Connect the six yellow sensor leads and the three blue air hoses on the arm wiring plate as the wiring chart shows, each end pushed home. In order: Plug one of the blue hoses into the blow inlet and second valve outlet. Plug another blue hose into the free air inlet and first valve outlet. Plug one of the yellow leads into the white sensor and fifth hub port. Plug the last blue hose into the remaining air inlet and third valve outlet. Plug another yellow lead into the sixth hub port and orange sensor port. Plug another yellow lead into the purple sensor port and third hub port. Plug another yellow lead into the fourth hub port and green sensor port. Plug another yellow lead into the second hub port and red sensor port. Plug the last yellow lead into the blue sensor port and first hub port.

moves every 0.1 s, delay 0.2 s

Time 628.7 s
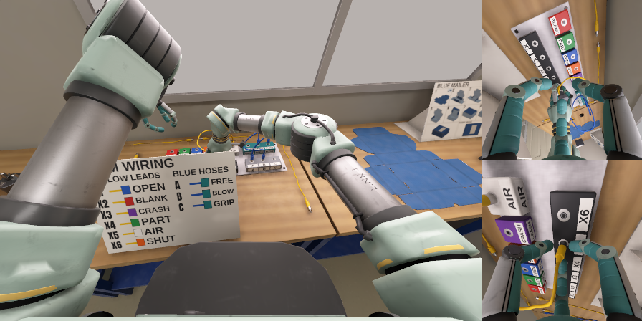C546 R477628373485597517461510408033t500475646i521512645m479512646e544558323 L434583376523596517471490595037t500527646i523487647m477487646e467513313 E500546

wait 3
R501498499
hold
R500494499
R500488498
R501478498
R501467498 L501498498
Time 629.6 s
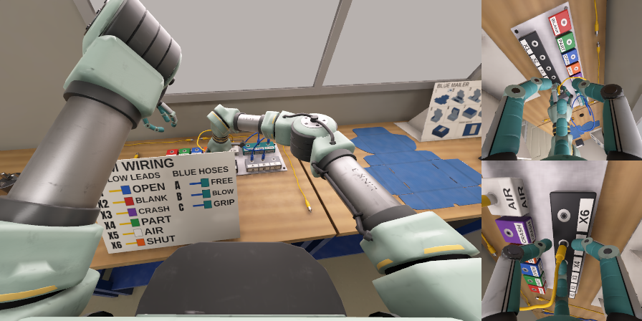C546 R477627373485597517461510408037t500473647i523513646m477513646e544557323 L434583376523596517471490595037t500527646i523487647m477487646e467513313 E500546

R502457498 L501497498
R501447499
R501441499
R501438499 L501497499
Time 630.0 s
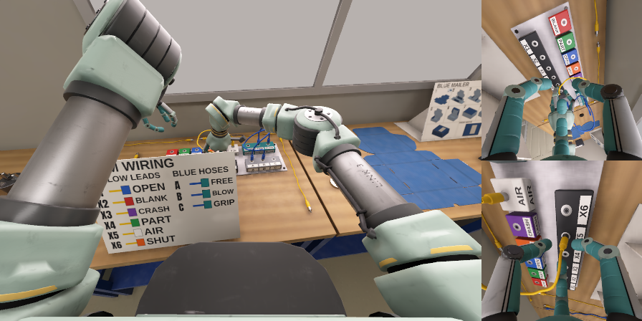C546 R477618373485597517461510408037t500473647i523513646m477513646e545550323 L434582376523596517471490595037t500527646i523487647m477487646e467513313 E500546

R501436498 L501497499
R501436498
R501436498 L501497498
R501437498 L501497498
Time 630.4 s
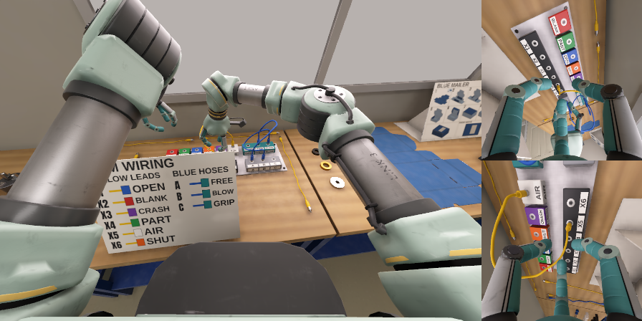C546 R477600373485597517461510408037t500473647i523513646m477513646e545538322 L434582376523596517471490595037t500527646i523487647m477487646e467513313 E500546

R501437498 L501497498
R501437498 L501497499
R501439498 L501497499
R501444498 L500497499
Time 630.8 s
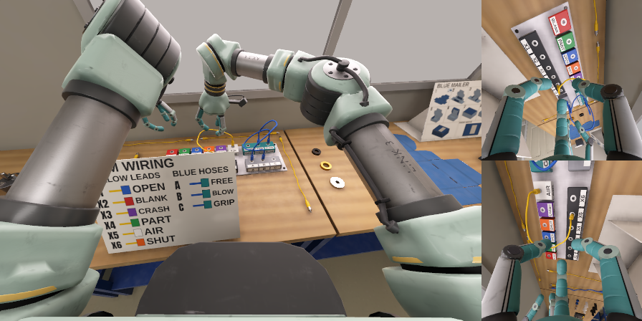C546 R477580374485597517461510408037t500473647i523513646m477513646e542527319 L434582376523596517471490595037t500527646i523487647m477487646e467513313 E500546

R501454497
R501465497
R501477497 L501498498
hold
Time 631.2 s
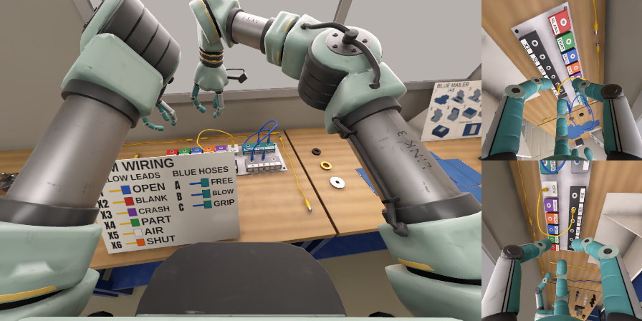C546 R477564374485597517461510408037t500473647i523513646m477513646e537518315 L434581376523596517471490595037t500527646i523487647m477487646e467512313 E500546

R502494498
hold
hold
hold
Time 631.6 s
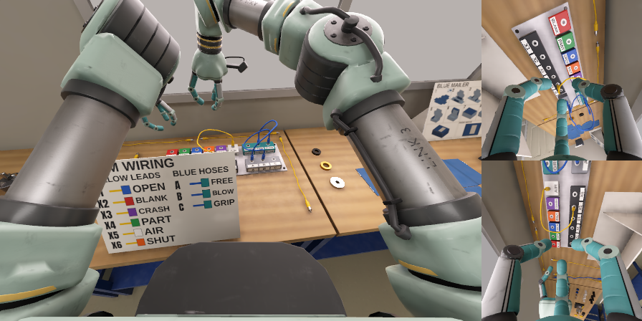C546 R477560373485597517461510408037t500473647i523513646m477513646e536517314 L434581376523596517471490595037t500527646i523487647m477487646e467512313 E500546

hold
hold
R502499498
R503499498
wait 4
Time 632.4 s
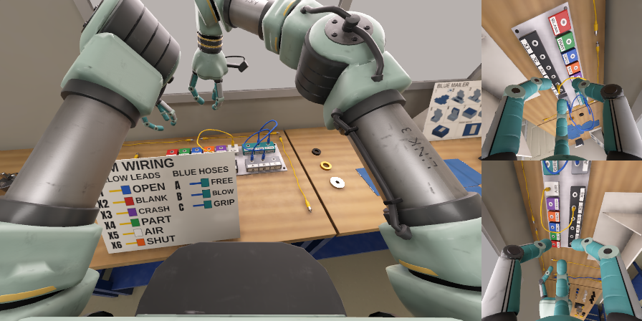C546 R478560374485597517461510408037t500473647i523513646m477513646e536517314 L434581376523596517471490595037t500527646i523487647m477487646e467512313 E500546

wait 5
R504500494499502500500t500499500i502501500m499501500 L502496498t500503500i503498500m496498500
R508500489498504500500 L503493497500501499500
R514499480497508500500t500499500 L505489495500502498500
R519499472496512500500 L507484493500503498500
R525498464494517499500 L508479491501504497500
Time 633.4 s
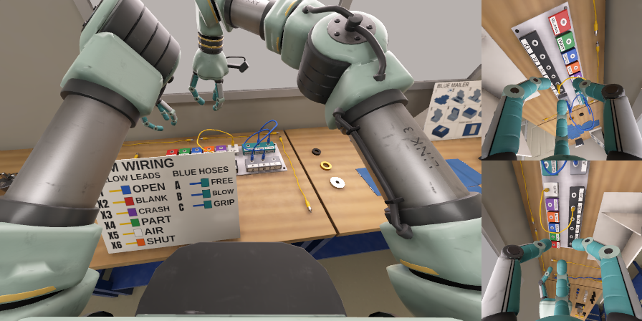C546 R479560371486598516458509410039t500473647i524514646m476514646e540516315 L435580376524595517471490595043t500530646i526485647m474485646e467512312 E500546

R529499458493520499500 L510476489501504497500
R532499454492522498500 L510474488501505496500
R533499453492523498500 L510473488500505496500
R533499452492523498500e538497498 L510473488500505495500
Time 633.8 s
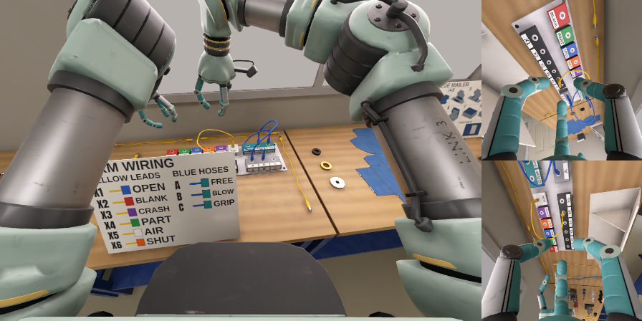C546 R487560360489599512441504419040t500472647i525514646m476514646e552512315 L437574373528594517475490596044t500530646i526485647m473485647e467507310 E500546

R533499452492523497500e536499498 L510473489500505495500
R532500452492523497500e534499497 L511473489501505495500
R532499453493523496500e532498495 L510473489501505496500
R530499456493522496500 L510475489501504496500
